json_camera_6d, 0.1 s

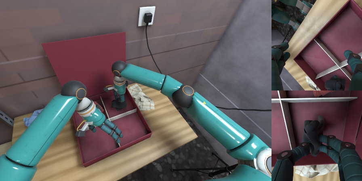R -96 49 774, -10 63 77, -45 -72 52, 4, tips 0 -11 144, 12 10 145, -12 10 145. L -125 178 549, 27 74 62, -88 -8 47, 120, tips 0 70 145, 12 -68 146, -12 -68 146. Base. Camera 1447, 8 -65 -75
{"right": {"position": [-0.096, 0.049, 0.774], "rotation": [-0.885, 0.299, -0.358, -0.455, -0.720, 0.524], "gripper": 0.004, "thumb": [0.000, -0.011, 0.144], "index": [0.012, 0.010, 0.145], "middle": [-0.012, 0.010, 0.145]}, "left": {"position": [-0.125, 0.178, 0.549], "rotation": [-0.400, 0.669, -0.626, -0.877, -0.081, 0.473], "gripper": 0.120, "thumb": [0.000, 0.070, 0.145], "index": [0.012, -0.068, 0.146], "middle": [-0.012, -0.068, 0.146]}, "base": [0.000, 0.000, 0.000]}

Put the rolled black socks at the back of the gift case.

{"right": {"position": [-0.097, 0.048, 0.775], "rotation": [-0.883, 0.301, -0.360, -0.457, -0.725, 0.515], "gripper": 0.000, "thumb": [0.000, -0.005, 0.142], "index": [0.012, 0.006, 0.143], "middle": [-0.012, 0.005, 0.143]}, "left": {"position": [-0.125, 0.178, 0.549], "rotation": [-0.400, 0.670, -0.626, -0.877, -0.081, 0.473], "gripper": 0.120, "thumb": [0.000, 0.069, 0.145], "index": [0.012, -0.067, 0.147], "middle": [-0.012, -0.067, 0.147]}, "base": [0.000, 0.000, 0.000]}
